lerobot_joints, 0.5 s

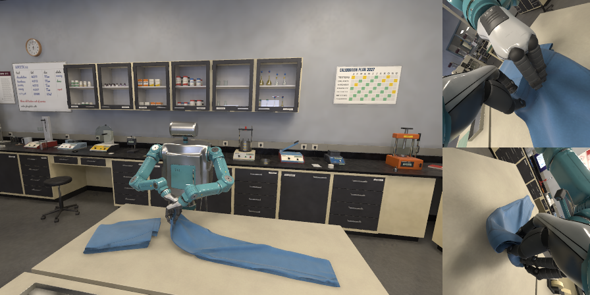R joints 55 12 -61 93 54 -62 -30, 473 73 134, 28 7 -96, 2 100 8, 1, tips 15 36 125, 22 52 126, 5 53 127. L joints 63 27 -59 77 88 -66 -58, 536 74 133, 13 -8 -99, 2 100 -8, 2, tips 15 -34 124, 23 -50 126, 7 -50 126. Torso joints 343. Base. Camera 1595 531 778, -97 -16 -18, -16 99 1
{"right_j1.pos": 55.0, "right_j2.pos": 12.3, "right_j3.pos": -60.8, "right_j4.pos": 93.0, "right_j5.pos": 54.3, "right_j6.pos": -62.4, "right_j7.pos": -29.9, "right_grip.pos": 1, "right_thumb_x.pos": 15.2, "right_thumb_y.pos": 36.2, "right_thumb_z.pos": 125.4, "right_index_x.pos": 21.9, "right_index_y.pos": 51.7, "right_index_z.pos": 126.0, "right_middle_x.pos": 5.0, "right_middle_y.pos": 53.3, "right_middle_z.pos": 127.0, "left_j1.pos": 63.3, "left_j2.pos": 26.9, "left_j3.pos": -59.2, "left_j4.pos": 76.8, "left_j5.pos": 88.2, "left_j6.pos": -65.5, "left_j7.pos": -58.0, "left_grip.pos": 2, "left_thumb_x.pos": 15.0, "left_thumb_y.pos": -33.5, "left_thumb_z.pos": 124.3, "left_index_x.pos": 22.8, "left_index_y.pos": -49.9, "left_index_z.pos": 125.6, "left_middle_x.pos": 7.4, "left_middle_y.pos": -50.3, "left_middle_z.pos": 126.4, "t1.pos": 342.5, "forward.pos": 0.0, "left.pos": 0.0, "turn_left.pos": 0.0}

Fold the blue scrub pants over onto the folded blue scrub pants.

{"right_j1.pos": 57.7, "right_j2.pos": 13.1, "right_j3.pos": -59.3, "right_j4.pos": 105.2, "right_j5.pos": 53.5, "right_j6.pos": -71.3, "right_j7.pos": -19.8, "right_grip.pos": 0, "right_thumb_x.pos": 19.2, "right_thumb_y.pos": 69.4, "right_thumb_z.pos": 110.8, "right_index_x.pos": 18.7, "right_index_y.pos": 30.7, "right_index_z.pos": 115.7, "right_middle_x.pos": 5.0, "right_middle_y.pos": 40.5, "right_middle_z.pos": 119.9, "left_j1.pos": 66.0, "left_j2.pos": 33.2, "left_j3.pos": -58.5, "left_j4.pos": 92.4, "left_j5.pos": 88.4, "left_j6.pos": -68.5, "left_j7.pos": -45.7, "left_grip.pos": 0, "left_thumb_x.pos": 18.3, "left_thumb_y.pos": -62.8, "left_thumb_z.pos": 112.0, "left_index_x.pos": 18.5, "left_index_y.pos": -29.5, "left_index_z.pos": 115.6, "left_middle_x.pos": 4.6, "left_middle_y.pos": -38.8, "left_middle_z.pos": 119.6, "t1.pos": 341.5, "forward.pos": 0.0, "left.pos": 0.1, "turn_left.pos": 0.0}
